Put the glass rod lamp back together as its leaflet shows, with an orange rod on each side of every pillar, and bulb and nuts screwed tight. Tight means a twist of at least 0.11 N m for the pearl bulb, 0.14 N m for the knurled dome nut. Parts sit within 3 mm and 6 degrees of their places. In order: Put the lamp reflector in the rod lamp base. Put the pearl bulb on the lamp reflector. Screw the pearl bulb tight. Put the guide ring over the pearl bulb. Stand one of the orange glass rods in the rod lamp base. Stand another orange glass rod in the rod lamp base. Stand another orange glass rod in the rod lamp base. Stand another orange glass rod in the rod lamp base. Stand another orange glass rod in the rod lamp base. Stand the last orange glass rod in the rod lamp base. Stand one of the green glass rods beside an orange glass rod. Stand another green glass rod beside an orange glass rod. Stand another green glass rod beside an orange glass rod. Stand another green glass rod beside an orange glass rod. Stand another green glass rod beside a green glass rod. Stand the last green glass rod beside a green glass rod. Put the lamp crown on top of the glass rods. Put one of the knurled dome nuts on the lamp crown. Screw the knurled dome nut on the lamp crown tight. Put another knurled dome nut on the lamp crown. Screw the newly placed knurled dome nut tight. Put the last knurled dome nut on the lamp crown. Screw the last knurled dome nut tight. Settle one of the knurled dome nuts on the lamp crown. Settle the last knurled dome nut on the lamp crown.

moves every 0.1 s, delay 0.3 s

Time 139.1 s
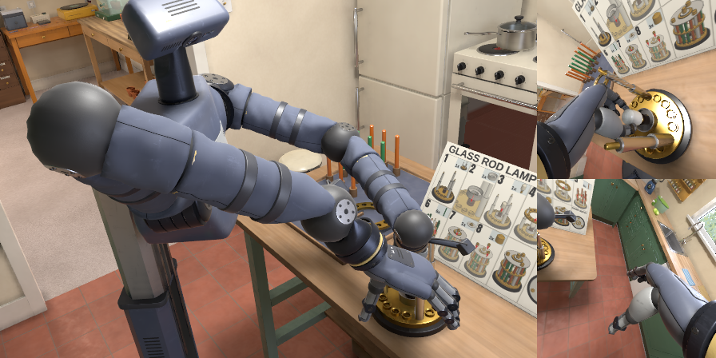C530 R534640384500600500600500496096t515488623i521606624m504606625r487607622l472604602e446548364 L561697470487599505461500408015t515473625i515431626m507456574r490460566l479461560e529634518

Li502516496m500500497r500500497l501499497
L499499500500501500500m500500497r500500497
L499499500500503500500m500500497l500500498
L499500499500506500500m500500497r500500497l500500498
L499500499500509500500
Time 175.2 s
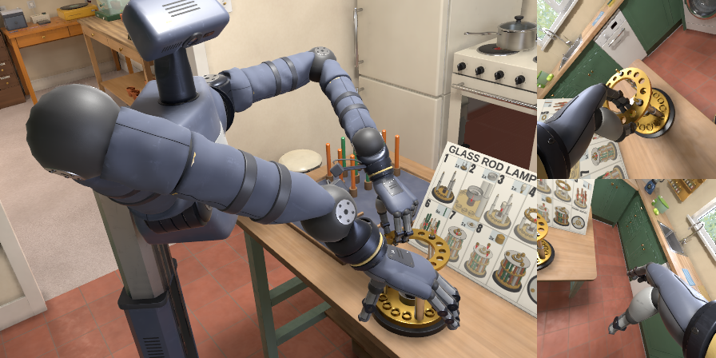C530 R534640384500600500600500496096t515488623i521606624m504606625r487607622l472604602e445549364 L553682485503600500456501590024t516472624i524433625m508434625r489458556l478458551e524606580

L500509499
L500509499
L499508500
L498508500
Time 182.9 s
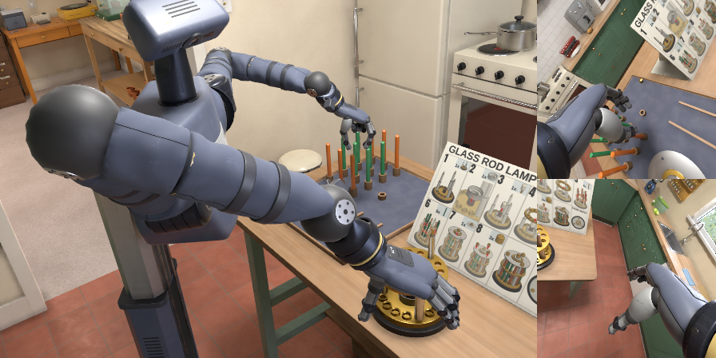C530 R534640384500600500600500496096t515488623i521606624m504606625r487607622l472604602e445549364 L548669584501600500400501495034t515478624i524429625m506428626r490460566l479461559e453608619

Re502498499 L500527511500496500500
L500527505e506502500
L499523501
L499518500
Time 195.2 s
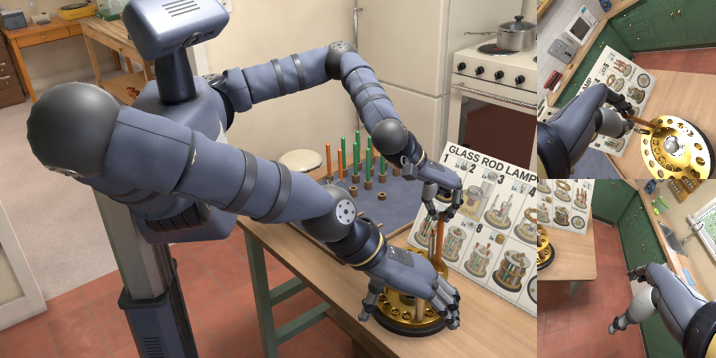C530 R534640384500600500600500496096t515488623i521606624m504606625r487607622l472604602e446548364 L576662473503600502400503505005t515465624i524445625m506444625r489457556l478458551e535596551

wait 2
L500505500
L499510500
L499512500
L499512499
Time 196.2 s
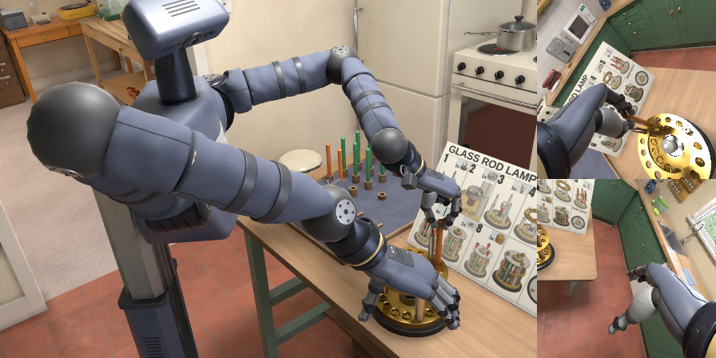C530 R534640384500600500600500496096t515488623i521606624m504606625r487607622l472604602e446548364 L576668473503600502400503504005t515465624i524445625m506444625r489457556l478458551e535598550

L500513500
L500513500
L500512500
L500511500
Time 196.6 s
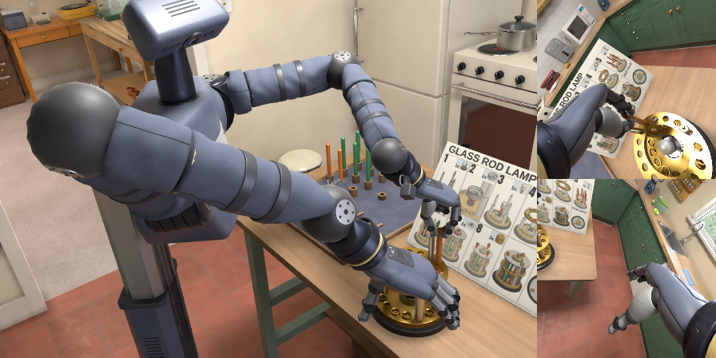C530 R534640384500600500600500496096t515488623i521606624m504606625r487607622l472604602e446548364 L576674473504600502400504505005t515465624i524445625m506444625r489457556l478458551e536602549

L500511500
L499509500
L499505500
hold
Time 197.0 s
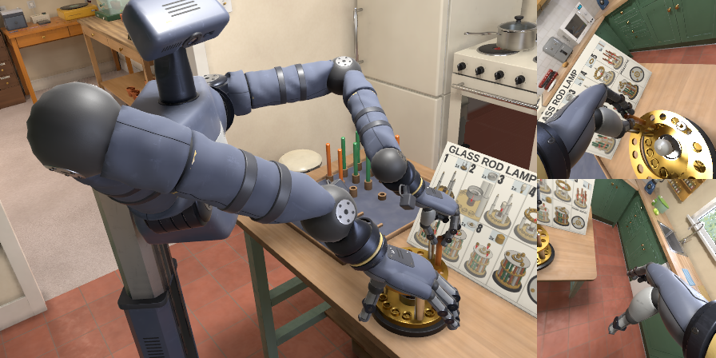C530 R534640384500600500600500496096t515488623i521606624m504606625r487607622l472604602e446548364 L576679473504600502400504505005t516465624i524445625m506444625r489457556l478458551e536605549

hold
hold
hold
Lt500495499i499501500m500503499
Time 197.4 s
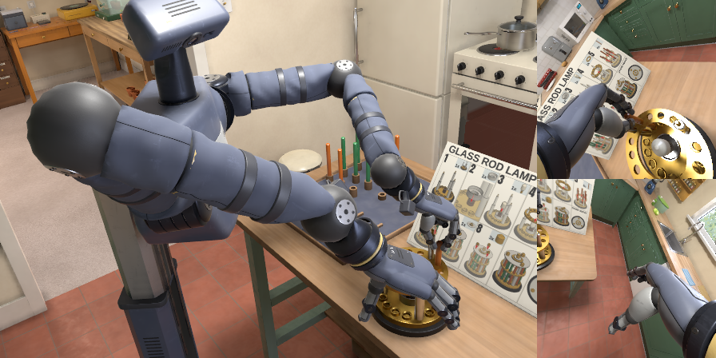C530 R534640384500600500600500496096t515488623i521606624m504606625r487607622l472604602e446548364 L576681473504600502400504505005t516465624i524445625m506444625r490457556l478458551e536606548

Lt500499500i500501500m500501500
Lt500502500i500499500m500498500
Lt500503500i500497500m500497500
L500500500t500504500i500496500m500496500
Lt500508500i500489500m500490500r500501502l500501501
Lt500508500i500488500m500489500r501503503l501502505
Lr500502506l500501503
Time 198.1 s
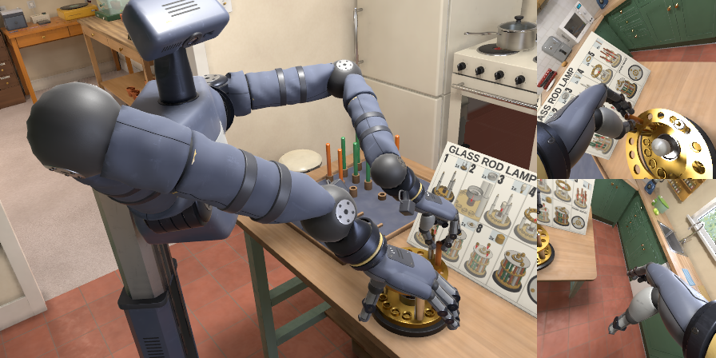C530 R534640384500600500600500496096t515488623i521606624m504606625r487607622l472604602e446548364 L576681473504600502400504505011t515468624i524442626m506441626r489457556l478458551e536606548

Lr500501504l501502506
Li500499500m500499500r500500503
Lr500500502
Lr500500502l500500502
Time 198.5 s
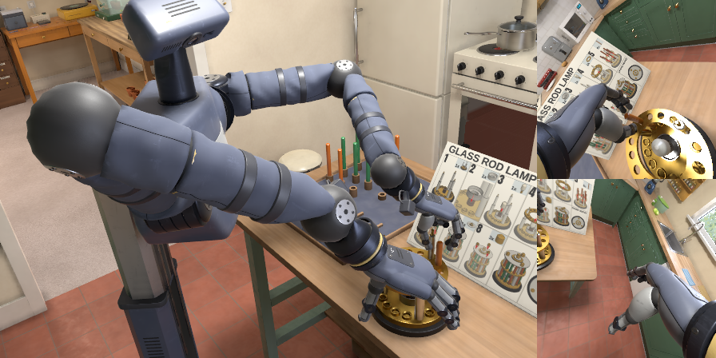C530 R534640384500600500600500496096t515488623i521606624m504606625r487607622l472604602e446548364 L576681473504600502400504505030t515475624i524431626m506430626r490460561l478460555e536606548

Lr500500502
Lr500500502
Lr500500502
L500496500t500501500i500499500m500499500r500500502
L500490500
L500485500
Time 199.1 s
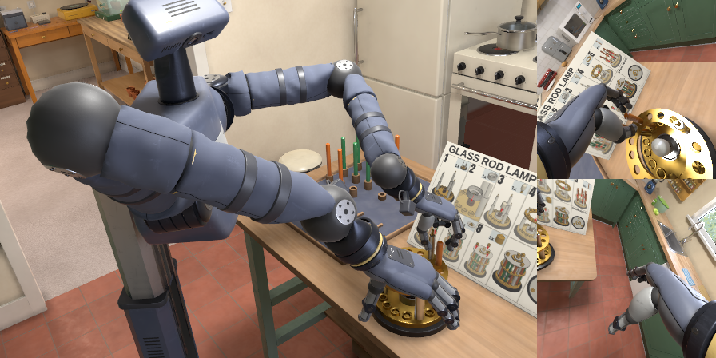C530 R534640384500600500600500496096t515488623i521606624m504606625r487607622l472604602e446548364 L576681473504600502400504505031t515476624i524431626m506430626r490460565l478461559e536606548

L500481500
L500478499
L499477499
L498478504500499500500
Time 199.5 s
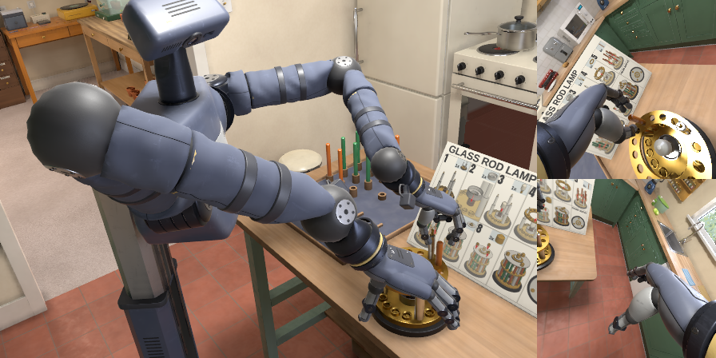C530 R534640384500600500600500496096t515488623i521606624m504606625r487607622l472604602e446548364 L576675473504600502400504505032t515477624i524430626m506429626r490460566l478461559e536603549

L497481513500498500500
L495487521500497501500
L494494527500496501500
L492500532500496500500
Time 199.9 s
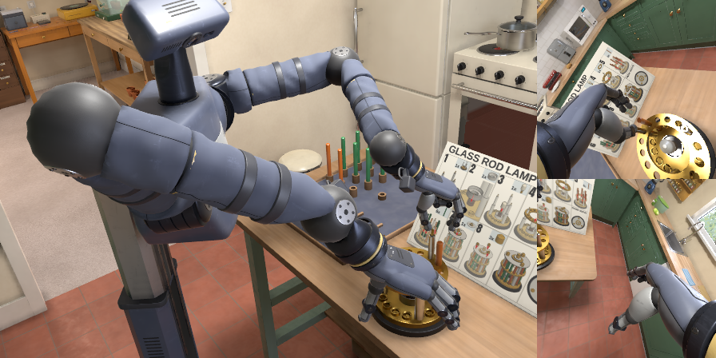C530 R534640384500600500600500496096t515488623i521606624m504606625r487607622l472604602e446548364 L575666475504600502400504504032t515477624i524430626m506429626r490460566l478461559e535597552

L491503537500495500500e491496529
L489504541500494501500
L488504545500493501500
L488503548500493501500
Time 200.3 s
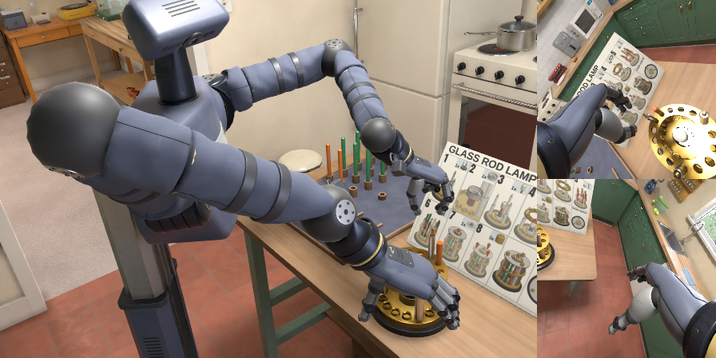C530 R534640384500600500600500496096t515488623i521606624m504606625r487607622l472604602e446548364 L572665488504600502400504497032t515477624i524430626m506429626r490460566l478461559e531595564

L490502548500493501500
L491502547500494500500
L491503545500494500500
L490503544500493501500
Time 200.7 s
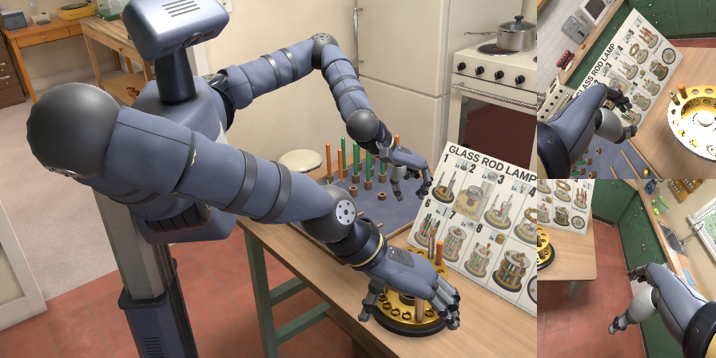C530 R534640384500600500600500496096t515488623i521606624m504606625r487607622l472604602e446548364 L567666506503600502401503488032t515477624i524430626m506429626r490460566l478461559e526595576

L490502545500493501500
L488502545501494500500e468501531
Re500501499 L486502545500494500500
L487502544500493501500
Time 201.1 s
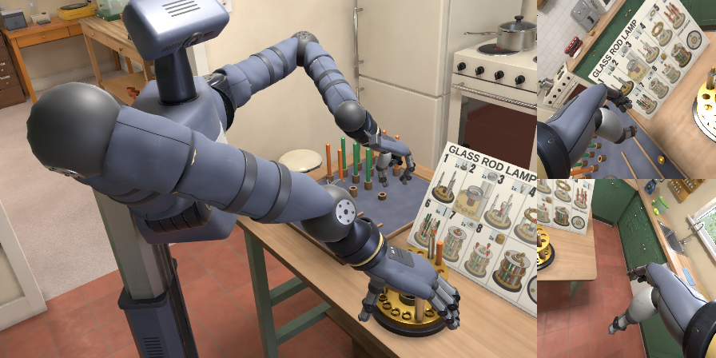C530 R534640384500600500600500496096t515488623i521606624m504606625r487607622l472604602e446548364 L562668528502600502403502477032t515477624i524430626m506429626r490460566l478461559e511597596

L489503545500493501500
L489504546500493501500
L488502547500493500500
L488502547500494500500
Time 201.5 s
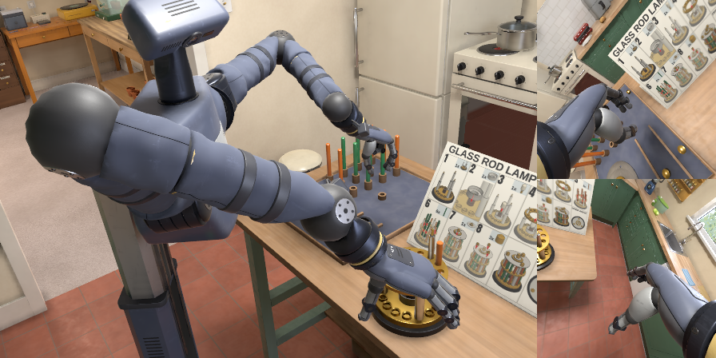C530 R534640384500600500600500496096t515488623i521606624m504606625r487607622l472604602e446549364 L555669548501600502405502468032t515477624i524430626m506429626r490460566l478461559e494599608

L489502546500494500500
L490502545500493500500
L490502544500493501500
L489503544500493501500
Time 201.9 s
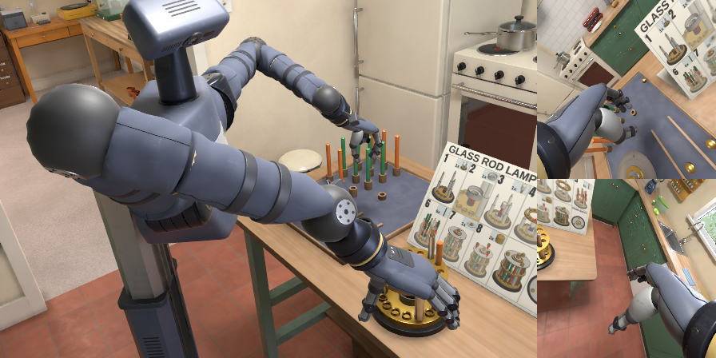C530 R534640384500600500600500496096t515488623i521606624m504606625r487607622l472604602e446549364 L551670566501600501408501460032t515477624i524430626m506429626r490460566l478461559e479602615

L489502545500493500500
L490502544500494500500
L490503542500494500500e469510500
L491503538500494500500
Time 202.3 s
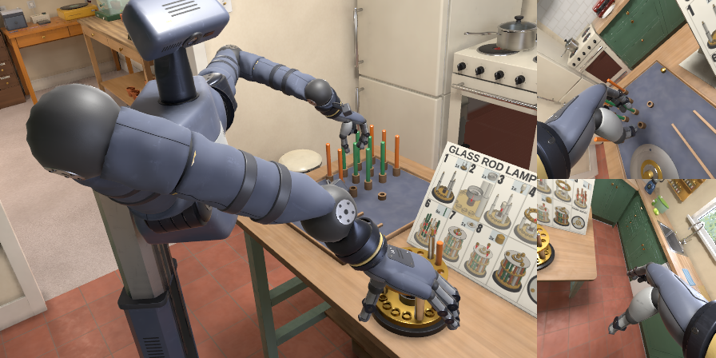C530 R534640384500600500600500496096t515488623i521606624m504606625r487607622l472604602e446549364 L545671587500600501414501449032t515477624i524430626m506429626r490460566l478461559e456608619

L492504533500495500500
L493510527500496500500
L494518522500497500500
L496525515500498500500
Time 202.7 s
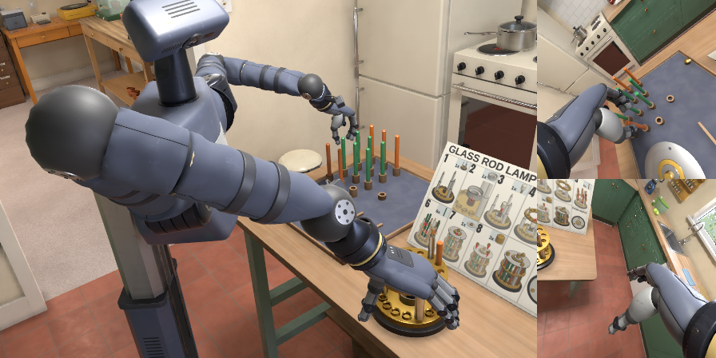C530 R534640384500600500600500496096t515488623i521606624m504606625r487607622l472604602e445549364 L541672602500600500418500443032t515477624i524430626m506429626r490460566l478461559e447611618

L498527507e504501500
L500524502
L501517500
L500510500
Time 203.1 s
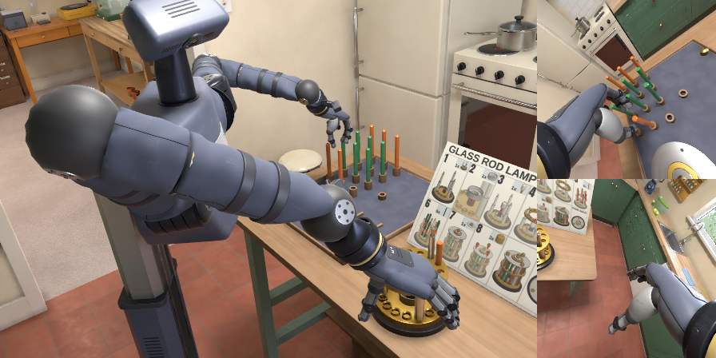C530 R534640384500600500600500496096t515488623i521606624m504606625r487607622l472604602e445549364 L538681611500600500420500440032t515477624i524430626m506429626r490460566l478461559e443611618

L499504500
hold
hold
hold
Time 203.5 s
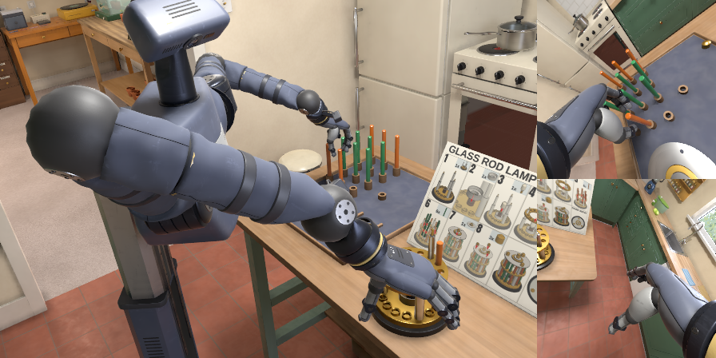C530 R534640384500600500600500496096t515488623i521606624m504606625r487607622l472604602e445549364 L538687611500600500420500440032t515477624i524430626m506429626r490460566l478461559e446611618

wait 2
Lt500496501i500505500m500505500
Lt500495501i500506500m500506500
Lt500495500i500506500m500506500
Lt500494500i500506500m500506500
Lt500494500i500506500m500506500
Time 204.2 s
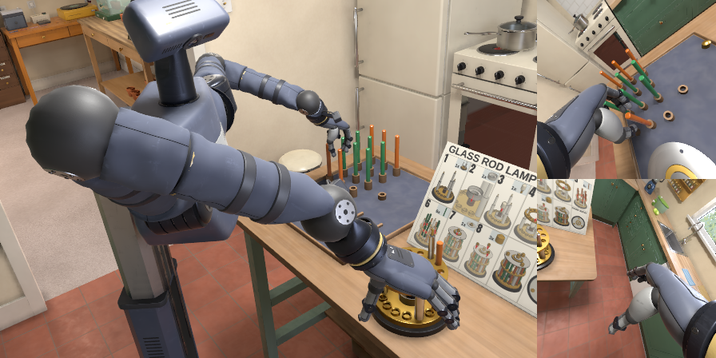C530 R534640384500600500600500496096t515488623i521606624m504606625r487607622l472604602e445549364 L538687611500600500420500440029t515475625i524432626m506431626r490460566l478461559e446611618

Lt500495500i500506500m500506500
Lt500494500i500506500m500506500
Lt500494499i500506499m500506499
Lt500494499i500507499m500506499
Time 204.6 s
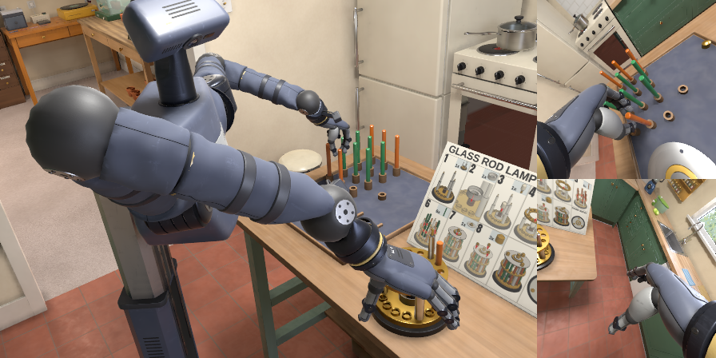C530 R534640384500600500600500496096t515488623i521606624m504606625r487607622l472604602e445549364 L538687611500600500420500440014t515469625i524439626m506439626r490460566l478461559e446611618

Lt500497499i499502499m500502499
Lt500492498i498503499m500503499r500500499
Lt501487496i498505498m499505497r500500497l501500497
Lt501484495i498507498m499506497
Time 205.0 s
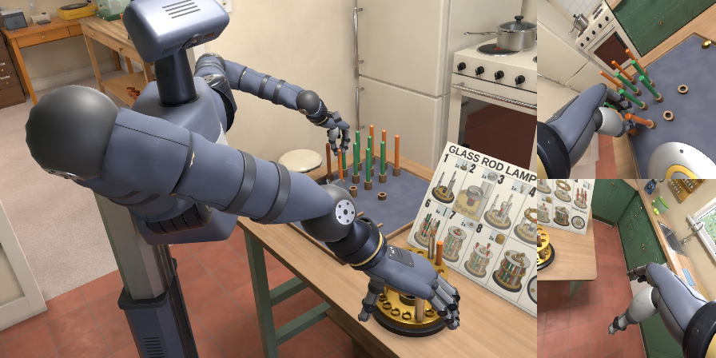C530 R534640384500600500600500496096t515488623i521606624m504606625r487607622l472604602e445549364 L538687611500600500420500440007t515466625i525444626m507444626r490460566l478461559e446611618

Lr500500497
Li498508497m500507497r500500497l501500498
Ll500500498
L500500500r500500497l500500498
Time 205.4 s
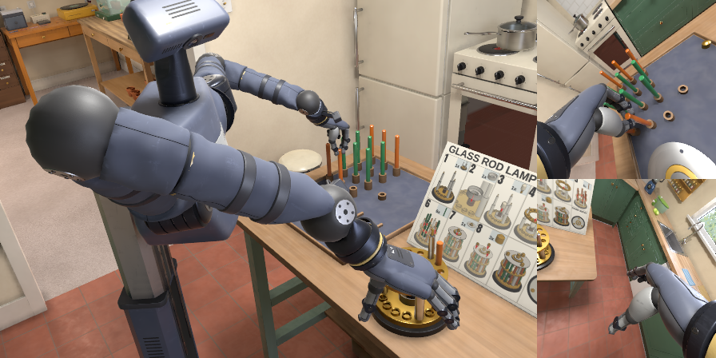C530 R534640384500600500600500496096t515488623i521606624m504606625r487607622l472604602e445549364 L538687611500600500420500440005t515464625i524444626m506444626r490460564l479461557e446611618

Lr500500497l500500498
hold
L500497500r500499497l500499498
L500491500
L500485500
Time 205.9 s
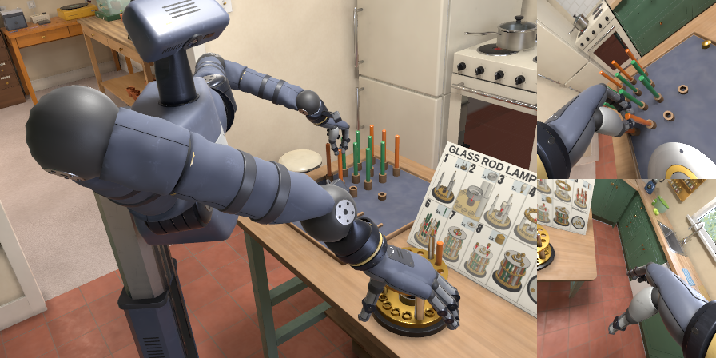C530 R534640384500600500600500496096t515488623i521606624m504606625r487607622l472604602e445549364 L538687611500600500420500440005t515464625i524444626m506444626r490460559l479461554e446611618

L500481500r500499499l500499499
L500478499
L500478499
L500479497r499499499l500499499
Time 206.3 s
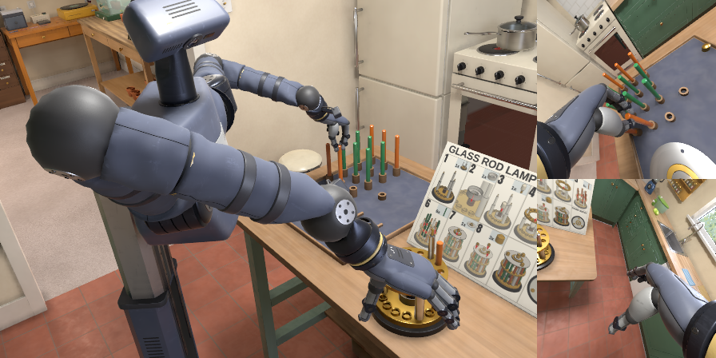C530 R534640384500600500600500496096t515488623i521606624m504606625r487607622l472604602e445549364 L539682611500600500420500440005t515464625i524444626m506444626r490459557l479460552e444611618

L501479492500499500500
L503481486
L504485479500498500500
L506488473
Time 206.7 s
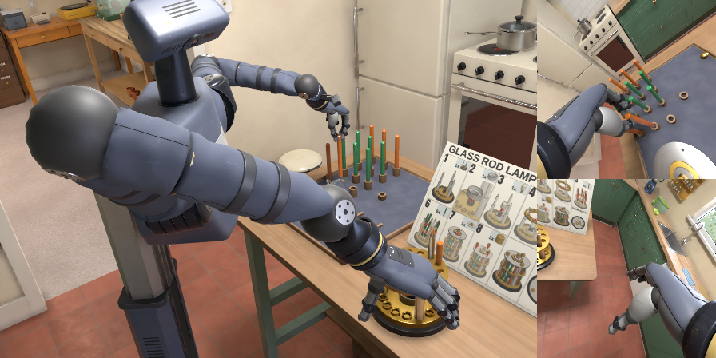C530 R534640384500600500600500496096t515488623i521606624m504606625r487607622l472604602e445549364 L539673610500600500420500440005t515464625i524444626m506444626r490458556l478458551e442611618

L509489469500498501500
L509489465500497501500
L509489460500497500500
L509489457500497500500
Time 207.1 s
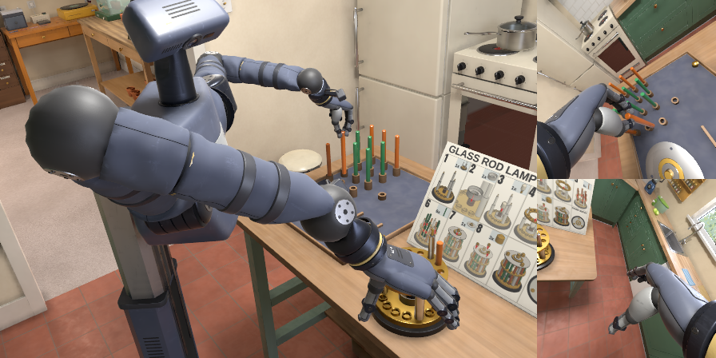C530 R534640384500600500600500496096t515488623i521606624m504606625r487607622l472604602e445549364 L542666598500600500422500437005t515464625i524444626m506444626r490458556l478458551e450610619

L509490456e546485494
Re502498498 L510490455500498500500
L510490454500497500500e552482485
Re499503501 L510488454500497501500
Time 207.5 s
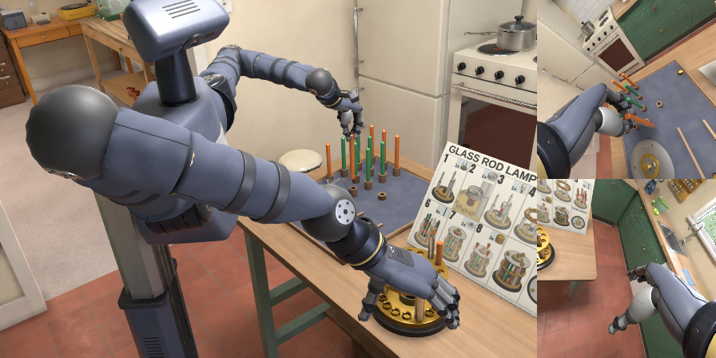C530 R534640384500600500600500496096t515488623i521606624m504606625r487607622l472604602e446548364 L546662581500600501425500434005t515464625i524444626m506444626r490458556l478458551e467605618

L511485456500497500500e550481477
Re499502501 L511486457500497500500
L510486456500497500500e545481470
L509489455500497501500
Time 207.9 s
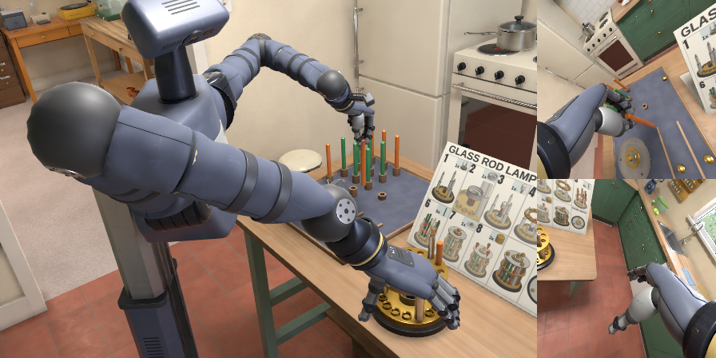C530 R534641384500600500600500496096t515488623i521606624m504606625r487607622l472604602e446548364 L551657561500600501428500430005t515464625i524444626m506445626r490458556l478458551e489598611

L510487456500497500500
L509489456500497500500
L509490455e532487460
L508492455499498501500e528480457
